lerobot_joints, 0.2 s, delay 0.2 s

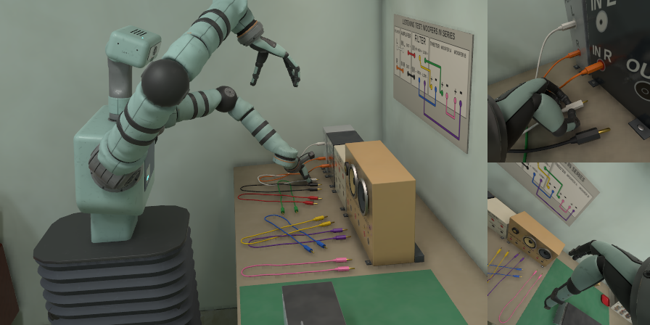R joints 141 69 -84 96 -109 110 -151, 456 -139 1305, -6 10 -99, 100 -7 -6, 81, tips 13 -10 103, 18 89 104, 3 90 105. L joints 87 61 -120 78 -149 65 -28, 604 464 798, 50 1 -86, 3 -100 0, 2, tips 14 -28 90, 15 -47 91, 6 -37 56. Torso joints 226. Base. Camera 377 -1438 1562, -1 94 -33, 100 -2 -9
{"right_j1.pos": 141.4, "right_j2.pos": 69.1, "right_j3.pos": -84.1, "right_j4.pos": 95.9, "right_j5.pos": -109.1, "right_j6.pos": 110.0, "right_j7.pos": -151.1, "right_grip.pos": 100, "right_thumb_x.pos": 12.6, "right_thumb_y.pos": -10.3, "right_thumb_z.pos": 103.3, "right_index_x.pos": 17.8, "right_index_y.pos": 89.0, "right_index_z.pos": 104.3, "right_middle_x.pos": 3.4, "right_middle_y.pos": 89.6, "right_middle_z.pos": 105.3, "left_j1.pos": 86.9, "left_j2.pos": 61.0, "left_j3.pos": -119.9, "left_j4.pos": 77.7, "left_j5.pos": -149.3, "left_j6.pos": 64.8, "left_j7.pos": -28.2, "left_grip.pos": 2, "left_thumb_x.pos": 14.4, "left_thumb_y.pos": -27.6, "left_thumb_z.pos": 89.8, "left_index_x.pos": 15.4, "left_index_y.pos": -47.5, "left_index_z.pos": 91.3, "left_middle_x.pos": 5.7, "left_middle_y.pos": -36.6, "left_middle_z.pos": 55.6, "t1.pos": 225.9, "forward.pos": 0.0, "left.pos": 0.0, "turn_left.pos": 0.0}

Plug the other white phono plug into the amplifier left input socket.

{"right_j1.pos": 141.4, "right_j2.pos": 69.1, "right_j3.pos": -84.1, "right_j4.pos": 96.0, "right_j5.pos": -109.1, "right_j6.pos": 110.0, "right_j7.pos": -151.1, "right_grip.pos": 100, "right_thumb_x.pos": 12.6, "right_thumb_y.pos": -10.3, "right_thumb_z.pos": 103.3, "right_index_x.pos": 17.8, "right_index_y.pos": 89.0, "right_index_z.pos": 104.3, "right_middle_x.pos": 3.4, "right_middle_y.pos": 89.6, "right_middle_z.pos": 105.3, "left_j1.pos": 92.2, "left_j2.pos": 65.4, "left_j3.pos": -120.4, "left_j4.pos": 82.3, "left_j5.pos": -147.6, "left_j6.pos": 67.2, "left_j7.pos": -32.6, "left_grip.pos": 0, "left_thumb_x.pos": 14.8, "left_thumb_y.pos": -32.7, "left_thumb_z.pos": 87.6, "left_index_x.pos": 16.2, "left_index_y.pos": -42.6, "left_index_z.pos": 88.9, "left_middle_x.pos": 5.7, "left_middle_y.pos": -36.6, "left_middle_z.pos": 53.6, "t1.pos": 226.0, "forward.pos": 0.1, "left.pos": 0.0, "turn_left.pos": 0.0}
